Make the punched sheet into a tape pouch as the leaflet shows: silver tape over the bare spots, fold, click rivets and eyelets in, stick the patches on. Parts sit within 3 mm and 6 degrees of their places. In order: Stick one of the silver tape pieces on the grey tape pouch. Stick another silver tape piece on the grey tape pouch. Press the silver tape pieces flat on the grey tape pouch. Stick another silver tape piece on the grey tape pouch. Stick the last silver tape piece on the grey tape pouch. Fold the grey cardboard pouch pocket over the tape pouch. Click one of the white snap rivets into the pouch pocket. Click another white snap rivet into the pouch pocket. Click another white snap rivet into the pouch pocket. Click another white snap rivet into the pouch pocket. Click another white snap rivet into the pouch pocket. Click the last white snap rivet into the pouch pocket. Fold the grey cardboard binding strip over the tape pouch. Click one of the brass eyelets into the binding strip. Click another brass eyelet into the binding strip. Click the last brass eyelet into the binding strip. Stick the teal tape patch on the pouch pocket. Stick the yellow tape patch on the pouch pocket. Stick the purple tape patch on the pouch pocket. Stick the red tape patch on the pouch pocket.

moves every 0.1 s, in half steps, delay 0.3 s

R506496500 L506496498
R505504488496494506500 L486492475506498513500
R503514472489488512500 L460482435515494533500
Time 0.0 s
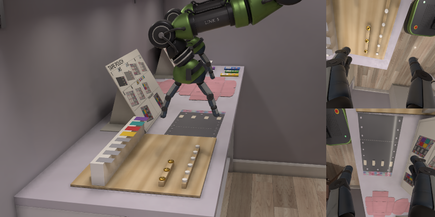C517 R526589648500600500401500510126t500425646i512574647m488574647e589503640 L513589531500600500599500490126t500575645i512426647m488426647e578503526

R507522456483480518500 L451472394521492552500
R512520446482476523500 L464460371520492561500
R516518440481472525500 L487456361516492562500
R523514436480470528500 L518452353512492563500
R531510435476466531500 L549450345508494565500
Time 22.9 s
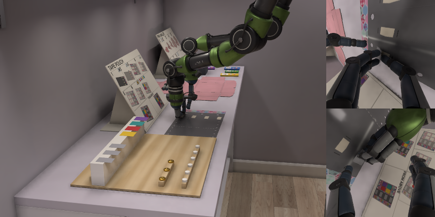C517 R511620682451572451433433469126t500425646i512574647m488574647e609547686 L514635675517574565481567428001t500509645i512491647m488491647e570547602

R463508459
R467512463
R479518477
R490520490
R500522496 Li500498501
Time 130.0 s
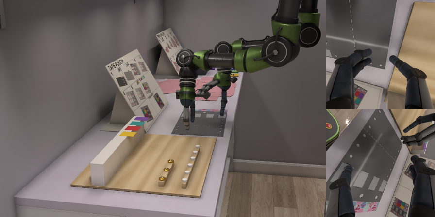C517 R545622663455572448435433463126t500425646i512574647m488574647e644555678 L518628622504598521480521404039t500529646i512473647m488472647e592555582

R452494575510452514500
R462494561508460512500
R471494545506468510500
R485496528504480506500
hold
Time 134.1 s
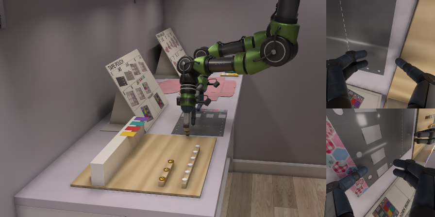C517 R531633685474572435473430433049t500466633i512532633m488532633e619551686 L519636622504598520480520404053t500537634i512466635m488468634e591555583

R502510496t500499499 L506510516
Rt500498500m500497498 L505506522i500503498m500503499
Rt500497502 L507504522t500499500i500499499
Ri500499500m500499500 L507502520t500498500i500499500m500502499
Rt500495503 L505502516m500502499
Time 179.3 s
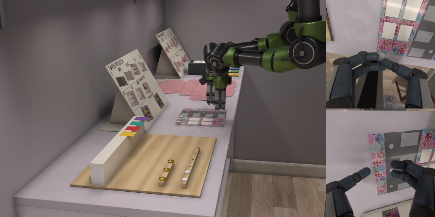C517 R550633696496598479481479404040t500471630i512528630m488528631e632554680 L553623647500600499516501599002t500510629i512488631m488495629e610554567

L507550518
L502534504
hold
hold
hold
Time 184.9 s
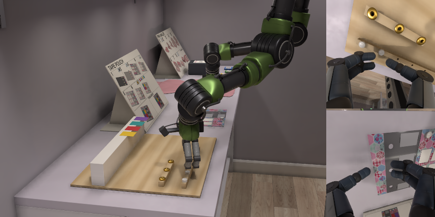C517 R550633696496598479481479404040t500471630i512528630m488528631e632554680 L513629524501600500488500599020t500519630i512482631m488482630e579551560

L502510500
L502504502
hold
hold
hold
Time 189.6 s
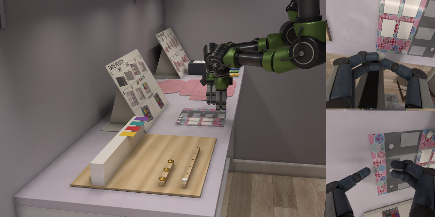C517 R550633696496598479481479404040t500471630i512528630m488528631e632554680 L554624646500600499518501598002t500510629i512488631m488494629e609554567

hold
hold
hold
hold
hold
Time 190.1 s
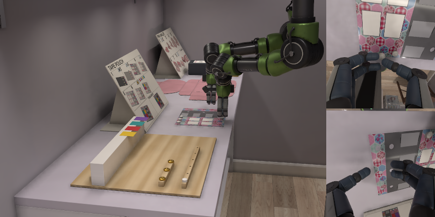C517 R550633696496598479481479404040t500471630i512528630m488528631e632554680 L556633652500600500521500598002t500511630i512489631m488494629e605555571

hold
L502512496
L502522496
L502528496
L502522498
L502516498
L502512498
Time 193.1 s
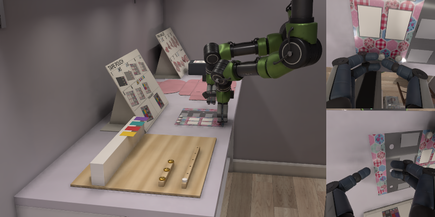C517 R550633696496598479481479404040t500471630i512528630m488528631e632554680 L556639652500600500521500598004t500511629i512487631m488493629e604555572

L498440488494498502500
L493426474486498504500t500501500m500496501
L478432431476494505500
L462450387466492505500
L453470352462490505500
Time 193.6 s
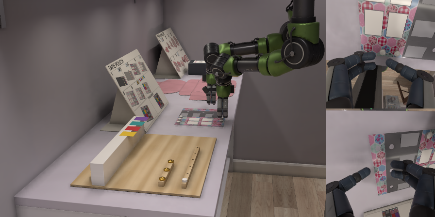C517 R550633696496598479481479404040t500471630i512528630m488528631e632554680 L556632651500600498520502598020t500519630i512481631m488483630e605555570

L447482340464490505500
L447490336468490505500
L447492336472490505500
L447492334476490503500
L447490334482490501500
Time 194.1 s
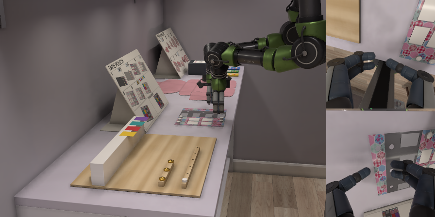C517 R550633696496598479481479404040t500471630i512528630m488528631e632554680 L547623624497597476514525596021t500520630i512481631m488481631e612554567

L447492334488490502500
L447492334492490502500
L445492334498490502500
L445490332502490500500
L443490332508490500500
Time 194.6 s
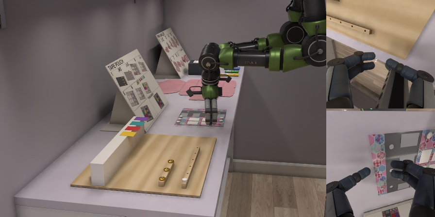C517 R550633696496598479481479404040t500471630i512528630m488528631e632554680 L535621588498593463506537593021t500520630i512481631m488481631e619553572

L445490330512490500500
L445490330518490501500
L445490328524490501500
L445490328530490503500
L447496332534490503500
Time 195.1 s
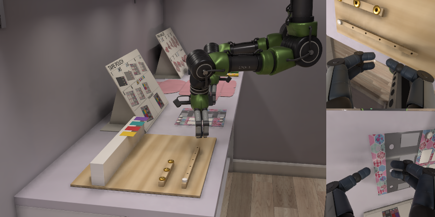C517 R550633696496598479481479404040t500471630i512528630m488528631e632554680 L523619552501595468498532595021t500520630i512481631m488481631e607555580

L456516357534490503500
L467538391530492503500
L482554435522494503500
L493556472512496502500
L500548494
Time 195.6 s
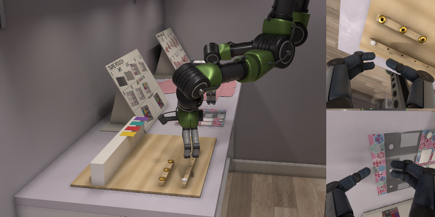C517 R550633696496598479481479404040t500471630i512528630m488528631e632554680 L511620518501600492491508599021t500520630i512481631m488481631e580552562

L502536502
L502528502
L502522500
L502516498
L502510500
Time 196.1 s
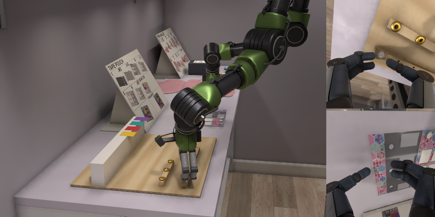C517 R550633696496598479481479404040t500471630i512528630m488528631e632554680 L510631512500600500488500599021t500520630i512481631m488481631e571547551

hold
L504502502
hold
hold
hold
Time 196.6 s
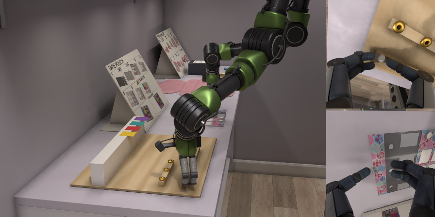C517 R550633696496598479481479404040t500471630i512528630m488528631e632554680 L510634512500600500488500599021t500520630i512481631m488481631e570546550

L502496502t500496500i500505500m500504500
L504496502t500495500m500505500
Lt500495500i500506500m500505500
Lt500495500i500506500m500505500
Lt500495500i500506500m500505500
Lt500495500i500506500m500505500
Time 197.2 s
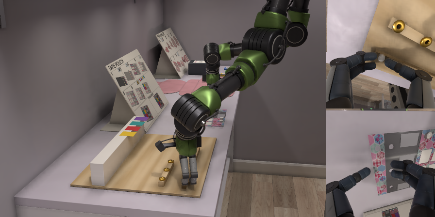C517 R550633696496598479481479404040t500471630i512528630m488528631e632554680 L510634512500600500488500599014t500516630i512485631m488485631e570546550

Lt500500499i500501499m500505500
Lm500505500
Lt500499499i500503498m500500499
Lt500496499i500504498m500500499
Lt500495498i500505498m500501498
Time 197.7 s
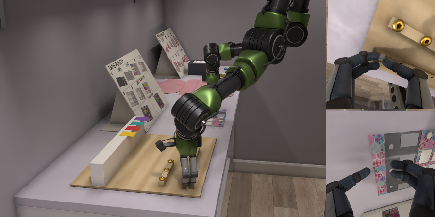C517 R550633696496598479481479404040t500471630i512528630m488528631e632554680 L510634512500600500488500599005t500512630i512489632m488492631e570546550

Lm500501499
hold
Li500506497m500501500
L502496500
L502492500
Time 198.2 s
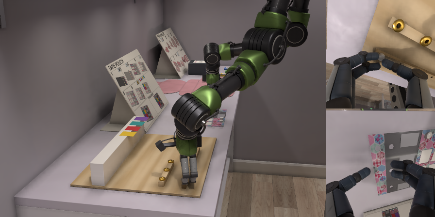C517 R550633696496598479481479404040t500471630i512528630m488528631e632554680 L510634512500600500488500599003t500511629i512488632m488493629e570546550

L502482500
L504468504
L507446518496502500500
L515432540492504500500
L531442589486506500500
L546464633482510499500
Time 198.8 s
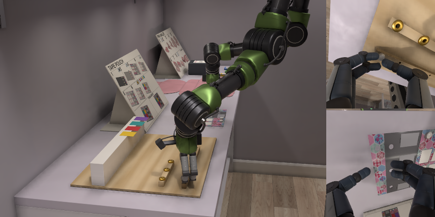C517 R550633696496598479481479404040t500471630i512528630m488528631e632554680 L510632512500600500488500599002t500511629i512488632m488494629e571547551

L559486668480512497500
L562494678482512497500
L564500680486512500500
L563500678490512500500
L563502676492512502500
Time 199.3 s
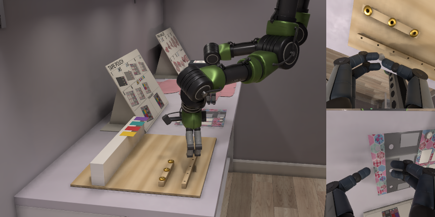C517 R550633696496598479480479404040t500471630i512528630m488528631e632554680 L516622532500599489494511599002t500511629i512489632m488494629e588554569

L563502676496512500500
L563502676500512502500
L563500676504512500500
L563502676506512500500
L561502674510512500500
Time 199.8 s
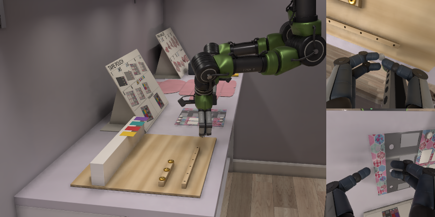C517 R550633696496598479481479404040t500471630i512528630m488528631e632554680 L529622570500598479503521598002t500511629i512489632m488494629e613554580

L561502674514512498500
L561502674518512499500
L561504672522512497500
L559510664524512497500
L548528632522510495500
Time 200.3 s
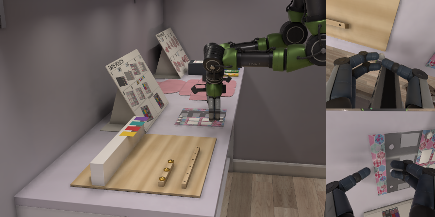C517 R550633696496598479481479404040t500471630i512528630m488528631e632554680 L542622609498598482511518598002t500511629i512489632m488494629e620552569

L535548593518508495500
L518558551514504496500
L509554522
L502534506
L502516500t500497499i500507496
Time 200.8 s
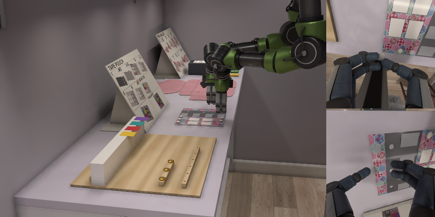C517 R550633696496598479481479404040t500471630i512528630m488528631e632554680 L553626641499600496520504598002t500511629i512489632m488494629e611554567

hold
hold
hold
hold
Lt500497499i500505497m500499500
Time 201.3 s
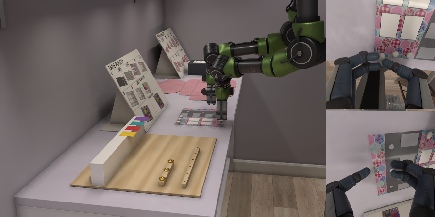C517 R550633696496598479481479404040t500471630i512528630m488528631e632554680 L554633644500600500521500598002t500511629i512489631m488494629e609554568

Lt500498500i500504498m500498501
Lt500498499
hold
hold
L500510498
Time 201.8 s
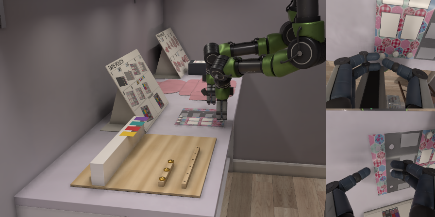C517 R550633696496598479481479404040t500471630i512528630m488528631e632554680 L554633644500600500521500598003t500511630i512490631m488493629e609554568

L500522498
L500526498
L500522498
L500516500
L502512500
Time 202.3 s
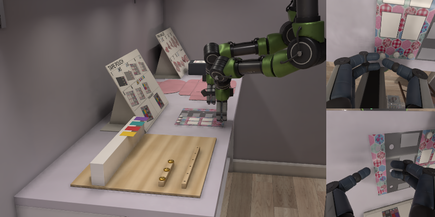C517 R550633696496598479481479404040t500471630i512528630m488528631e632554680 L554635643500600500521500598003t500512630i512490631m488492630e609554568

L502508500
L502506498
hold
Lt500497499m500501500
hold
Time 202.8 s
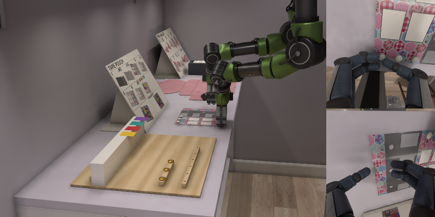C517 R550633696496598479481479404040t500471630i512528630m488528631e632554680 L554639643500600500521500598003t500511630i512489631m488492630e608554569

Li500505498m500501499
Lt500496498m500501499
hold
Li500506497
R500500500 Lt500497499i500504498
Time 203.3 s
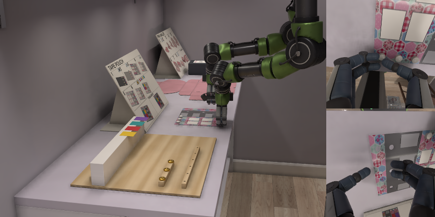C517 R550633696496598479481479404040t500471630i512528630m488528631e632554680 L554639643500600500521500598003t500511629i512489631m488493630e608554569

R500508502 L502502498t500499500i500502499
R502516502502502500500 L502500498t500501500i500499500m500499500
R502514502 Lt500503500i500498500m500497500
R502508500500502500500 L502498498t500504500i500496500m500496500
L502494498t500505500i500495500m500495500
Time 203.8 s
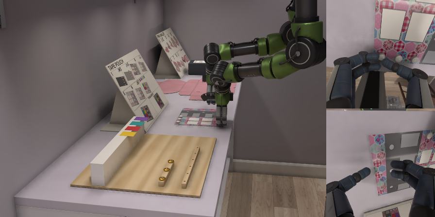C517 R550634696496598479481479404040t500471630i512528630m488528631e632554680 L554639643500600500521500598002t500511629i512489632m488494629e608554569

L502488500t500507501i500494500m500491501
R502498500 L500476500i500496499m500492501
L496468502t500503500m500494501
L478472511t500501500
L457486525
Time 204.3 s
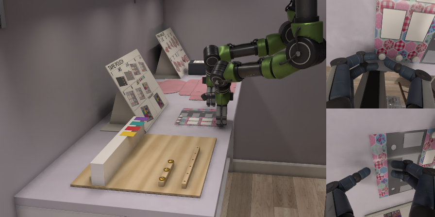C517 R550636697496598479479479404040t500471630i512528630m488528631e631554680 L554638643500600500521500598014t500517629i512484632m488488629e608554569

L441498536500502500500
L437504538
L449512532
L465520521
R502508498 L486528510
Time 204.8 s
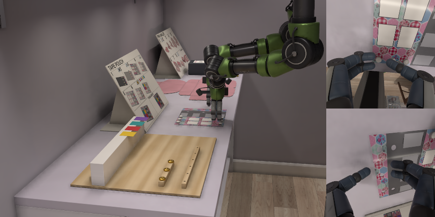C517 R550636697496598479479479404040t500471630i512528630m488528631e631554680 L548634647500600500521500598021t500520629i512482631m488482630e605555573

R502518496 L496528502
R500522494 L500522500
R500518494 L500516500
R498510488
R498504484 L502508498
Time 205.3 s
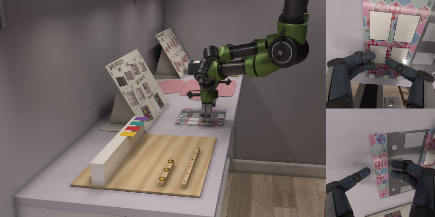C517 R550637697496598479479479404040t500471630i512528630m488528631e631554680 L540639651500600500521500598021t500520629i512482631m488482630e597555580

R497504476 Lt500502502
R497502476
R497502478
R498502484 Lt500503503
R500502488
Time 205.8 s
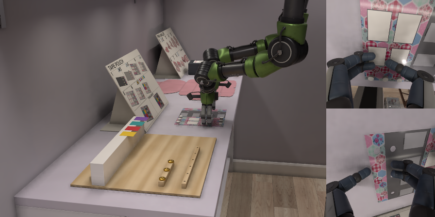C517 R549639694496598480479479404039t500471629i512528630m488528631e629554680 L540640652500600500522500598019t500518628i512481630m488482630e597555580

R500500492 Lt500504504
Rt500504500
R500498496 Lt500505504
R502494496t500505500
R502490496t500506499 Lt500506504
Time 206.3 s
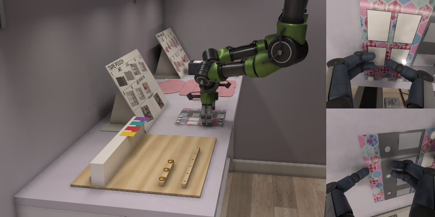C517 R549639692496598480479480404043t500468630i512528630m488528631e629554679 L540640652500600500522500598019t500518628i512481630m488482630e597555580

R502490496t500507499
hold
R500496496t500507498 Lt500507505
Rt500508498
Rt500508497 Lt500508505
hold
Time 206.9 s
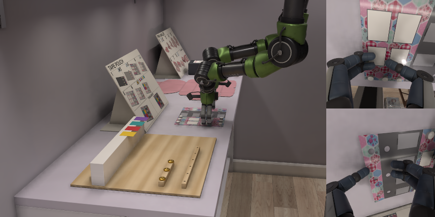C517 R549637692496598480479479404042t500469631i512528630m488528631e630554679 L540640652500600500522500598019t500518628i512481630m488482630e597555580

Rt500508497
R500498492t500508497 Lt500509505
R500496490
R498492490t500509496 Lt500510505
R498490490
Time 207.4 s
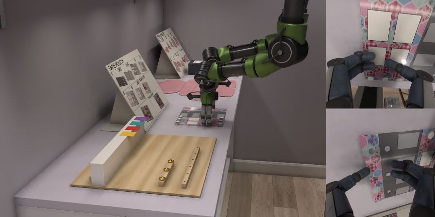C517 R549637692496598480479479404041t500470630i512528630m488528631e630554679 L540640652500600500522500598019t500518629i512481630m488482630e597555580

R498488490
R498488488 Lt500511505
R498488486t500509497
R498486484496500502500 Lt500511506
R499486482492500502500 Lt500511506
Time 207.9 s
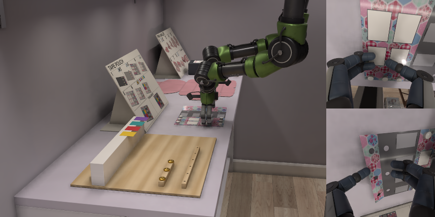C517 R549636692496598480479480404040t500471629i512528630m488528631e630554679 L540640651500600500522500598019t500518629i512481630m488482630e597555580

R497488482484500503500
R497490480478500503500t500505499 L502510498
R497488482476500505500 Lt500511505
R497488482474500507500 Lt500511505
R497490484472500507500t500499501
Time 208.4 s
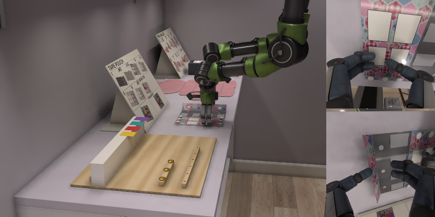C517 R548632689495597477479476405034t500476627i512528630m488528631e631554679 L540640651500600501521499598020t500519629i512481630m488482630e597555580

R497494482472500507500t500498501
R497498480470500507500t500497502
R497504480468500507500t500496502
R497510482466500507500t500496502
R498516488468500507500t500496501
